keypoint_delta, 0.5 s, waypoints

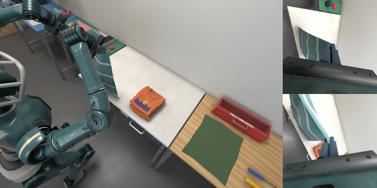R -145 434 585, 27 71 65, 54 -67 50, 3. L -350 453 757, 40 73 55, 58 -67 47, 4. Base. Camera 1690, 7 80 60, 100 -9 0

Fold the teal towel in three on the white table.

R482501478501498501496504497 L481502478497503497502497501 B500500500
